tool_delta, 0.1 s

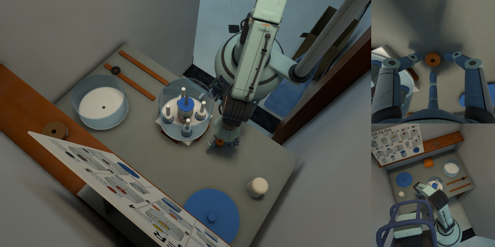R 181 884 344, 0 100 0, 5 0 -100, 52, tips 0 -34 147, 29 17 147, -29 17 147. Base. Camera 916, 5 91 42, 100 -6 0

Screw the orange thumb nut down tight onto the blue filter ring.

R499500515500500500487t500504499i495497499m506497499 B500500500
